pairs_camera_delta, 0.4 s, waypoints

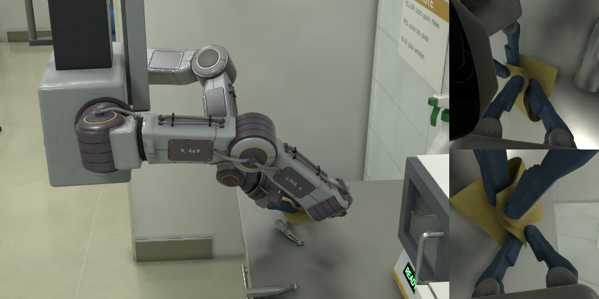R 210 126 1539, -6 18 98, -6 -98 18, 1. L 156 125 1528, 79 46 40, -59 76 28, 3. Base. Camera 773, -1 -91 -41

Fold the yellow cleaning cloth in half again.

R: position x=+0 y=+0 z=+0 rotation rx=-0.8 ry=-0.4 rz=+0.0 grip=+15 | L: position x=+0 y=+0 z=+0 rotation rx=+0.0 ry=+0.0 rz=+0.0 grip=+13 | base forward=+0 left=+0 turn_left=+0.0
